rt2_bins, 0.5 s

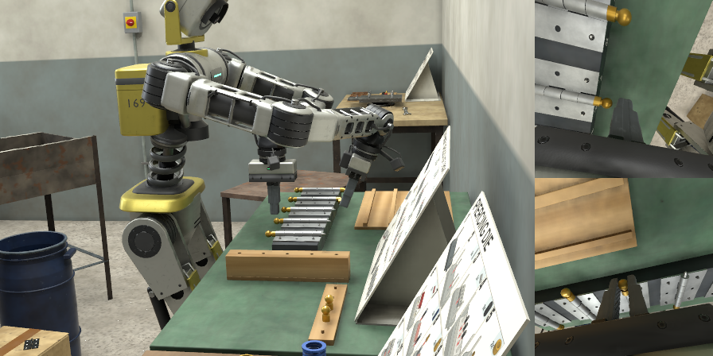R 421 -56 63, -38 1 -93, -3 -100 0, 13. L 247 -48 41, 0 0 -100, -100 3 0, 0. Base. Camera 541 -1776 511, -17 96 -22, 99 16 -5

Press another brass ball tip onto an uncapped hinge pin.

0 127 129 114 128 128 128 255 128 125 128 128 128 128 255 128 128 128
